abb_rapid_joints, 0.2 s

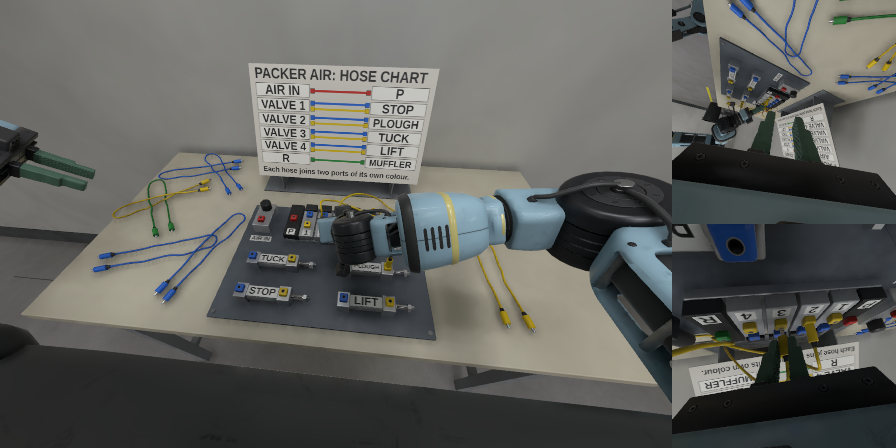R joints 109 13 -107 103 28 -70 95, 554 36 85, 74 19 -65, -26 97 -1, 12. L joints 106 83 -73 74 134 -89 -77, 469 516 253, 25 -70 -67, 94 34 0, 25. Torso joints 434. Base. Head 5 50. Camera 176 7 520, 64 6 -76, 9 -100 0
T_ROB_R: MoveAbsJ [108.7,12.9,-107.3,103.4,28.4,-70.4,95.0], vmax, fine, tool0;
T_ROB_R: g_MoveTo 12.4;
T_ROB_L: MoveAbsJ [105.8,83.4,-73.1,73.8,133.7,-88.6,-77.3], vmax, fine, tool0;
T_ROB_L: g_MoveTo 25.2;
Set_torso [434.1];
Set_base [0.0,0.0,0.0];
Set_head [5.4,49.9];

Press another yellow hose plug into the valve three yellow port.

T_ROB_R: MoveAbsJ [108.0,12.8,-107.6,102.9,27.5,-70.0,95.2], vmax, fine, tool0;
T_ROB_R: g_MoveTo 0.0;
T_ROB_L: MoveAbsJ [105.8,83.3,-73.1,73.7,133.7,-88.6,-77.3], vmax, fine, tool0;
